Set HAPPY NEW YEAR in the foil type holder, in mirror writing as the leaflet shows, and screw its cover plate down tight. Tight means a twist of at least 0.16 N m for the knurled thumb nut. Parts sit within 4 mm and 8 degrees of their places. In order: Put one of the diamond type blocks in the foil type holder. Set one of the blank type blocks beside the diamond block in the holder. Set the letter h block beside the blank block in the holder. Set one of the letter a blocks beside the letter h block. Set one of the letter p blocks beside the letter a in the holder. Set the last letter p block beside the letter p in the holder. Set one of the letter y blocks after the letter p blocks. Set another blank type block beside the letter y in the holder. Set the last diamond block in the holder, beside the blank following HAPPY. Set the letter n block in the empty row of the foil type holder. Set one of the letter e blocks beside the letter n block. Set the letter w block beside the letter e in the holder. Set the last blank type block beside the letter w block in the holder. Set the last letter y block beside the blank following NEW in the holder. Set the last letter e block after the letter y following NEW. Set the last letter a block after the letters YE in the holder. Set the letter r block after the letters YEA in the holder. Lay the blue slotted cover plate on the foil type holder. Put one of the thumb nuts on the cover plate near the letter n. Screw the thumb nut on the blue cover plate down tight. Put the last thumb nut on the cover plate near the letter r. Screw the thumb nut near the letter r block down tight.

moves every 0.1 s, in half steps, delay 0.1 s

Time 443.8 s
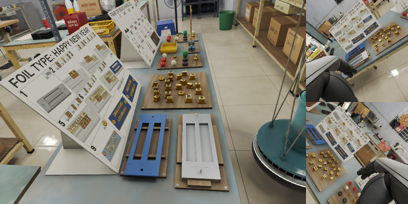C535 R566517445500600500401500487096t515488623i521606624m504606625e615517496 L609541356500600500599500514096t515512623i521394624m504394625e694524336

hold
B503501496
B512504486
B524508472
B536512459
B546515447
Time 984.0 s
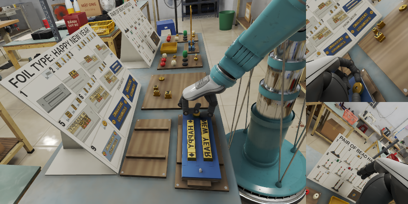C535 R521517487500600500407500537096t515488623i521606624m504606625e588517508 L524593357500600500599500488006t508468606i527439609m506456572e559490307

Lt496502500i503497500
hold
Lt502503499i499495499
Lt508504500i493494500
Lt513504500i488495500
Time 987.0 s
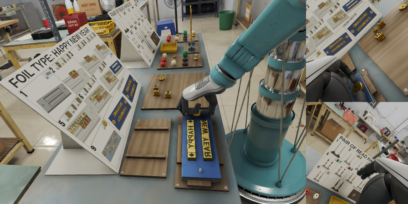C535 R521517487500600500407500537096t515488623i521606624m504606625e588517508 L524593357500600500599500488010t519471606i518436608m506456572e559490307

L500502500i501505498
Lt496495498i502505498
Lt495494498i504506498
Lt495494498i505506498
Lt495493499i505507498
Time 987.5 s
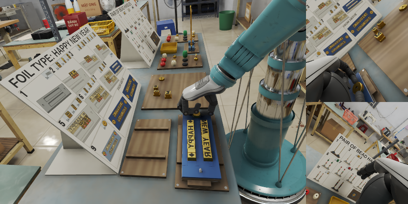C535 R521517487500600500407500537096t515488623i521606624m504606625e588517508 L524593357500600500599500488009t516470606i520436608m506456572e559490307

Lt496492499i504507498
Lt497492499i502507498
hold
Lt496499500i502500500
Lt495502500i503497500
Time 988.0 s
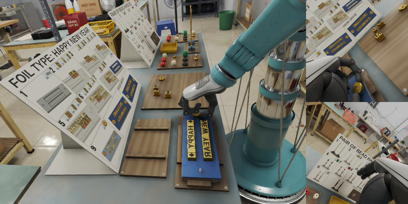C535 R521517487500600500407500537096t515488623i521606624m504606625e588517508 L524593358500600500599500488004t507467607i528440608m506456572e559490307

Lt497503500i503496500
Lt503504500i498495500
Lt510504500i492495500
Lt514504500i488496500
Lt512502500i490498500
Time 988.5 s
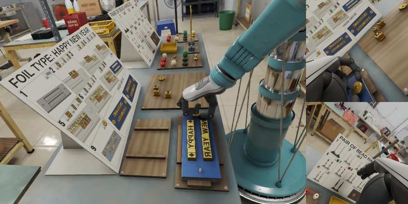C535 R521517487500600500407500537096t515488623i521606624m504606625e588517508 L524593357500600500599500488012t510471607i525433608m506456572e559491307

Lt506499499i494502499
Lt502496499i499506499
Lt500493498i500508498
Lt499494499i501507499
Lt498495499
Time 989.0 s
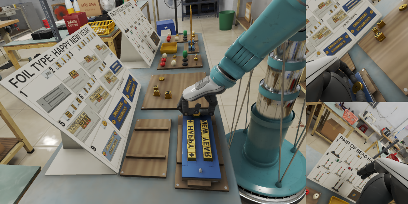C535 R521517487500600500407500537096t515488623i521606624m504606625e588517508 L524593357500600500599500488010t519470606i518436608m506456572e559491307

Lt497495498i502505498
Lt496495498i504506498
Lt495494498i505506498
Lt495493498i505507498
Lt495492499i503507498
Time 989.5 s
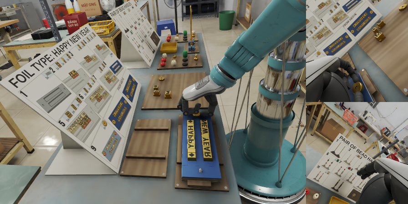C535 R521517487500600500407500537096t515488623i521606624m504606625e588517508 L524593357500600500599500488008t512469606i524437609m506456572e559491307

Li502507498
Lt498492498i501507498
Lt497498499i503501499
Lt496501499i503498499
Lt496503500i502496500
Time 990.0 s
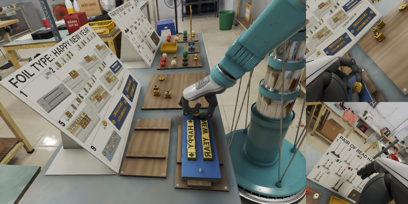C535 R521517487500600500407500537096t515488623i521606624m504606625e588517508 L524593357500600500599500488004t506467606i529440608m506456572e559490307

Lt501504500i500496500
Lt507504500i494495500
Lt513504500i489495500
Lt513503500i488496500
Lt508500500i492500500
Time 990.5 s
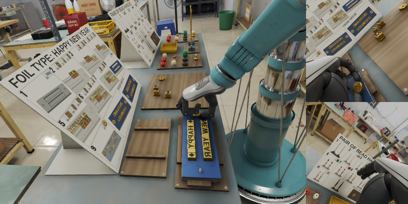C535 R521517487500600500407500537096t515488623i521606624m504606625e588517508 L524593357500600500599500488014t514472606i522432608m506456572e559491307

Lt503497499i497505499
Lt501494499i501508499
Lt499494499i501508499
hold
Lt498495499i502505498
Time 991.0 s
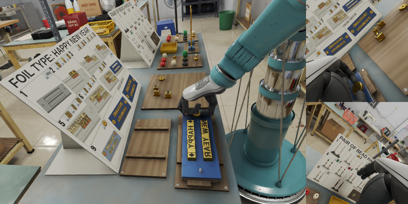C535 R521517487500600500407500537096t515488623i521606624m504606625e588517508 L524593357500600500599500488010t519470606i517436609m506456572e559490307

Lt496495499i503505498
Lt495494498i504506497
Lt495494498i505506498
Lt495493498i504507498
Lt496492498i503507498
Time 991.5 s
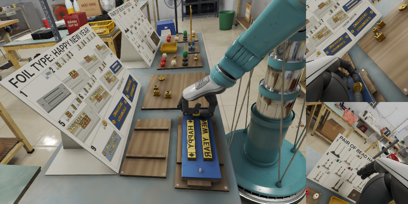C535 R521517487500600500407500537096t515488623i521606624m504606625e588517508 L524593357500600500599500488008t512469606i524437609m506456572e559490307

Lt497492498i502507498
Lt497497500i503502500
Lt497500500i503500500
Lt496503500i503497500
Lt498503500i501496500
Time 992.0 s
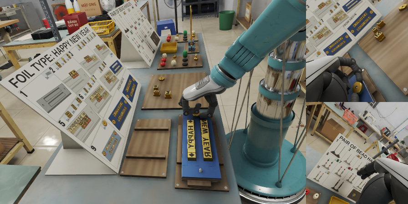C535 R521517487500600500407500537096t515488623i521606624m504606625e588517508 L524593357500600500599500488006t505468606i530439609m506456572e559490307

Lt504504500i496495500
Lt511504500i491494500
Lt514503500i488496500
Li491499499
Lt505498499i495503499
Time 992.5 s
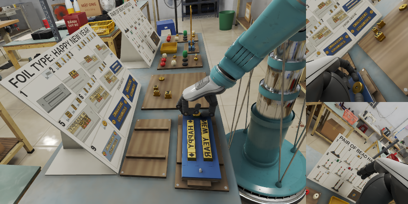C535 R521517487500600500407500537096t515488623i521606624m504606625e588517508 L524593357500600500599500488014t518473607i519432608m506456572e559491307

Lt501495499i499507499
Lt501493499i501508499
Lt499495499
Lt498495498
Lt497495498i502505498
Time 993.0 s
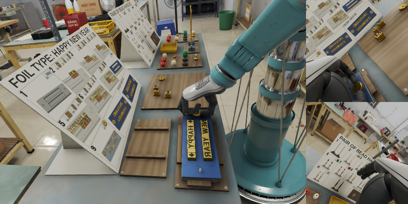C535 R521517487500600500407500537096t515488623i521606624m504606625e588517508 L524593357500600500599500488010t518470606i518436609m506456572e559490307

Lt496495498i504506498
Lt495494499i505506498
Lt495493499i505507498
Lt495492499i503507498
Lt497492498i502507498
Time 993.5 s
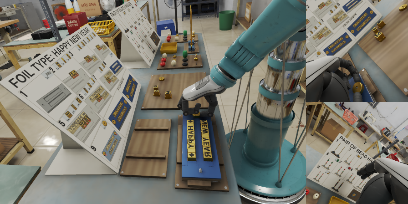C535 R521517487500600500407500537096t515488623i521606624m504606625e588517508 L524593357500600500599500488007t511469607i525438609m506456572e559490307

Li501507498
Lt497499499i503501499
Lt496502500i503497500
hold
Lt501503500i498495500
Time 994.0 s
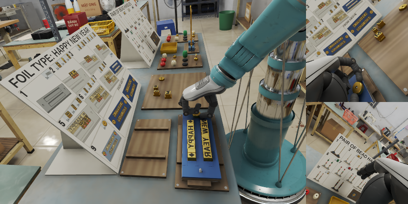C535 R521517487500600500407500537096t515488623i521606624m504606625e588517508 L524593357500600500599500488007t504468606i531437609m506456572e559491307

Lt508504500i492495500
Lt513504500i488495500
Lt513503500i490497500
Lt507500499i494501499
Lt503497499i499505499
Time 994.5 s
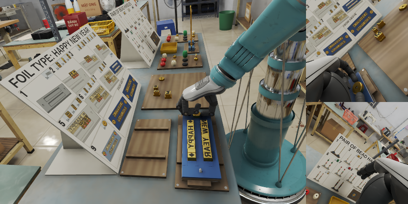C535 R521517487500600500407500537096t515488623i521606624m504606625e588517508 L524593357500600500599500488014t519473606i518432608m506456572e559491307

Lt500494499i500508499
Lt499494499i501507499
hold
Lt498495499i502505498
Lt496495499i503506498
Lt495494499i504506498
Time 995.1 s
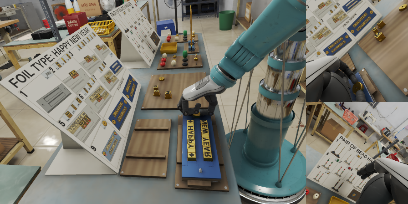C535 R521517487500600500407500537096t515488623i521606624m504606625e588517508 L524593357500600500599500488010t518470606i518436609m506456572e559490307

Lt495494498i505507498
Lt495493498i504507498
Lt496492498i503507498
Lt497492498i501507498
Lt497498500i503502500
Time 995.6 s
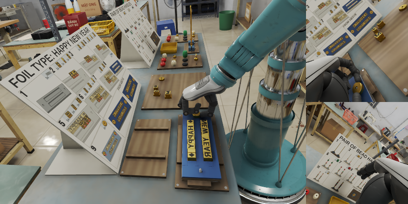C535 R521517487500600500407500537096t515488623i521606624m504606625e588517508 L524593357500600500599500488006t509468607i527438609m506456572e559490307

Lt496501500i503499500
Lt496503500i503496500
Lt499503499i500496499
Lt506504500i495494500
Lt512504500i490495500
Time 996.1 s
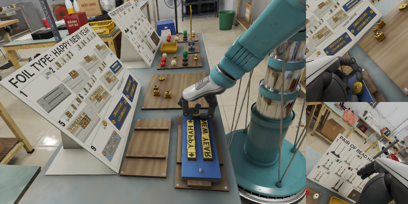C535 R521517487500600500407500537096t515488623i521606624m504606625e588517508 L524593357500600500599500488008t504469606i531437608m506456572e559491307

Lt513503500i488496500
Lt509501500i492500500
Lt504497499i496504499
Lt501494499i500507499
Lt500493499i501508499
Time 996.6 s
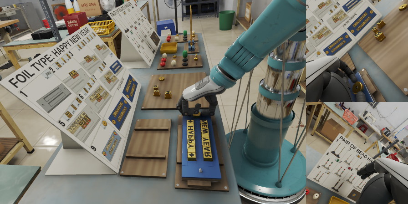C535 R521517487500600500407500537096t515488623i521606624m504606625e588517508 L524593357500600500599500488012t519471606i517434608m506456572e559491307

Lt499495499i501506498
Lt498495499
Lt497495498i503506497
Lt495494498i504506498
Lt495494498i505506498
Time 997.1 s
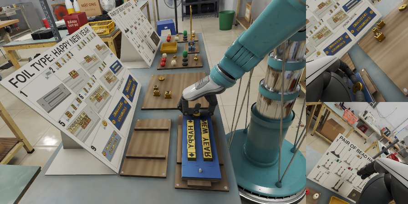C535 R521517487500600500407500537096t515488623i521606624m504606625e588517508 L524593357500600500599500488009t516470606i520436608m506456572e559490307

Lt495493498i504507498
Lt496492498i504507498
Lt497492499i502507498
hold
Lt497500500i503500500
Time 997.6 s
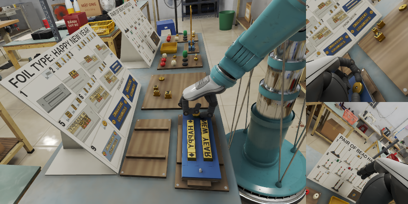C535 R521517487500600500407500537096t515488623i521606624m504606625e588517508 L524593357500600500599500488005t508467607i528439609m506456572e559490307

Lt495502500i503497500
Lt497503500
Lt503504500i498495500
Lt510504500i492495500
Lt513504500i487495500
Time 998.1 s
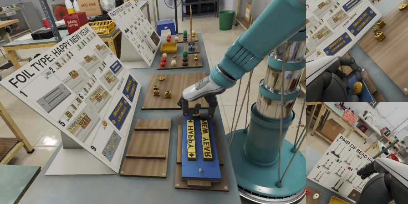C535 R521517487500600500407500537096t515488623i521606624m504606625e588517508 L524593357500600500599500488011t508471607i527434609m506456572e559491307

Lt511502499i490498499
Lt506499499i494502499
Lt502496499i499506499
Lt501493499i501508499
Lt499494499i501507499
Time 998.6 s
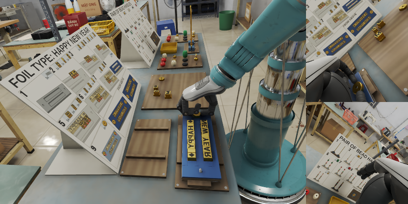C535 R521517487500600500407500537096t515488623i521606624m504606625e588517508 L524593357500600500599500488011t519471606i517435608m506456572e559491307

Lt498495499
Lt497495499i502505498
Lt496495499i503506498
Lt496494498i505506498
Lt495493498i505507498
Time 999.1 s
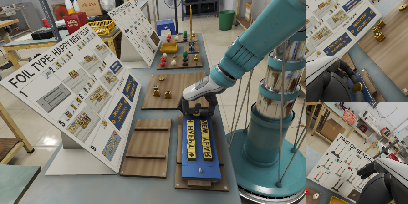C535 R521517487500600500407500537096t515488623i521606624m504606625e588517508 L524593357500600500599500488009t515470607i521436609m506456572e559490307

Lt495493498i504507498
Lt496492498i503507498
Lt498492498i501507497
Lt497498500i503501500
Lt496501500i503498500
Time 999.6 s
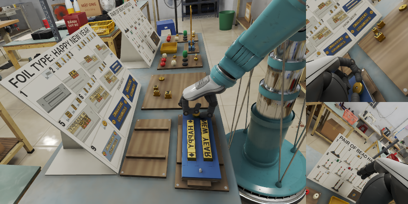C535 R521517487500600500407500537096t515488623i521606624m504606625e588517508 L524593357500600500599500488004t507467606i529440608m506456572e559490307

Lt496503500i503497500
Lt500503500i499496500
Lt507504500i494494500
Lt513504500i489495500
Lt513503500i488496500
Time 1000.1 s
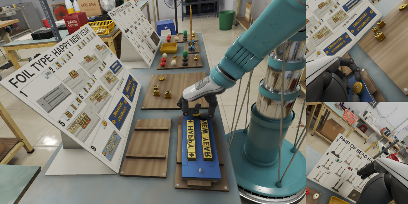C535 R521517487500600500407500537096t515488623i521606624m504606625e588517508 L524593357500600500599500488013t511471606i525433609m506456572e559491307

Lt509500499i493500499
Lt503497499i497505499
Lt500494499i500508499
Lt499494499i501508499
Lt499495499
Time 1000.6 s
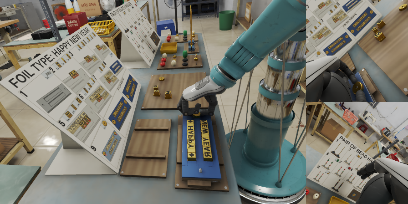C535 R521517487500600500407500537096t515488623i521606624m504606625e588517508 L524593357500600500599500488010t519470606i518436609m506456572e559491307

Lt498495499i502505498
Lt497495499i503505498
Lt495495498i504506497
Lt495494498i505507498
Lt494493498i504507498
Lt495492498i503507498
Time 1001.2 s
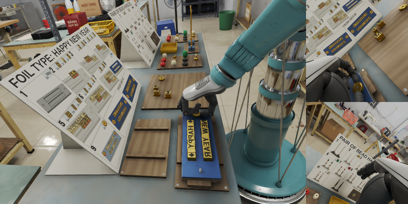C535 R521517487500600500407500537096t515488623i521606624m504606625e588517508 L524593357500600500599500488008t513469606i524437609m506456572e559490307

Li502507498
Lt496497500i503502500
Lt496500500i503500500
Lt495502500i503497500
Lt498503499i501496499
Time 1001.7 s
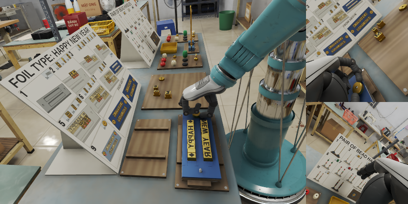C535 R521517487500600500407500537096t515488623i521606624m504606625e588517508 L524593357500600500599500488005t506467607i530439609m506456572e559491307

Lt504504499i496495499
Lt511504500i491494500
Lt514503500i488496500
Li491499500
Lt505498500i495503500
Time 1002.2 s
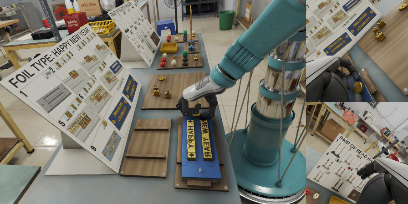C535 R521517487500600500407500537096t515488623i521606624m504606625e588517508 L524593357500600500599500488014t516473606i520432608m506456572e559491307

Lt501495499i499507499
Lt501493499i501508499
Lt499495499
Lt498495499i501505498
L500502500t497495499i502505498
Lt496495498i504506498
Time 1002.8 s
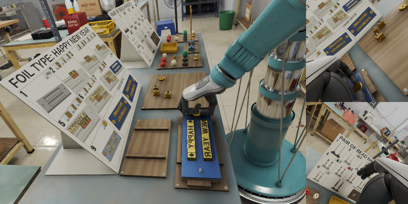C535 R521517487500600500407500537096t515488623i521606624m504606625e588517508 L524593357500600500599500488010t518470607i518436609m506456572e559490307

Lt495494498i505506498
Lt494493498i505507498
Lt494492498i504507497
Lt494492498i502507497
Lt496492498i501507498
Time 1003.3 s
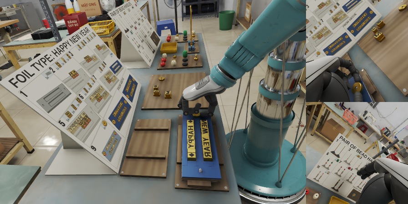C535 R521517487500600500407500537096t515488623i521606624m504606625e588517508 L524593358500600501599500488006t512468607i527439608m506456572e559491308

Lt494499500i502501500
Lt495502500i503498500
Li502496500
Lt502503500i499495500
L500498500t508504499i493494500
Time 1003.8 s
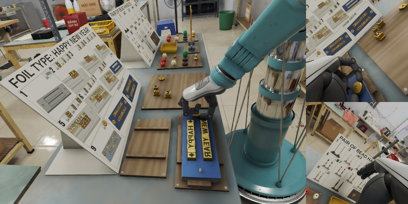C535 R521517487500600500407500537096t515488623i521606624m504606625e588517508 L524594357500600500599500488008t504469607i531437608m506456572e559491307

Lt513504500i488495500
Lt512503500i489497500
Lt508500500i494501500
Lt503496499i498505499
Lt500493499i500508499
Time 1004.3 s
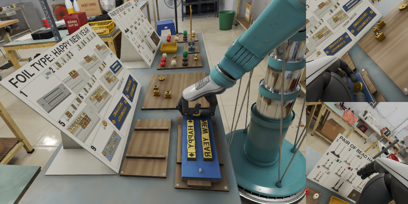C535 R521517487500600500407500537096t515488623i521606624m504606625e588517508 L524593357500600500599500488014t519473606i518432608m506456572e559490307

Lt499494499i501507499
Lt498495499
Lt497495498i502505498
Lt496495498i503506498
Lt495495498i504506498
Lt495494499i505507498
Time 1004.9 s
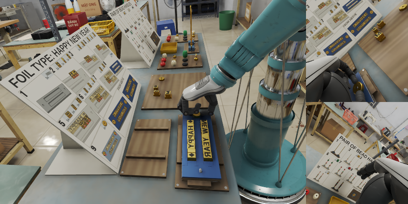C535 R521517487500600500407500537096t515488623i521606624m504606625e588517508 L524593357500600500599500488009t516470606i520436609m506456572e559490307

Lt494493499i504507498
Lt494492499i503508498
Li502507497
Lt495498499i503502499
Lt494500499i503499499
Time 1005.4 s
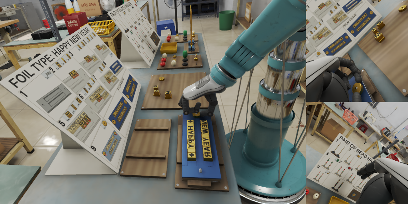C535 R521517487500600500407500537096t515488623i521606624m504606625e588517508 L524593358500600501599500488005t509467607i528440608m506456572e559490307

Lt495502500i503496500
Lt499503500i501495500
Lt506504500i495494500
Lt511504500i489495500
Lt513503500i487497500
